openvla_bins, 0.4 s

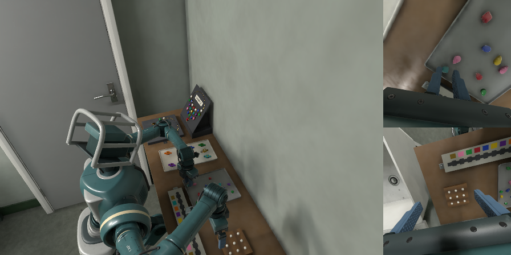R 84 371 948, 5 78 63, -31 -59 75, 110. L -15 288 1378, 5 78 63, 68 43 -59, 22. Base. Camera 1124, -5 -78 -63

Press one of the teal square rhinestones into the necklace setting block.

128 128 128 128 128 128 255 128 123 127 128 128 128 52 128 128 128
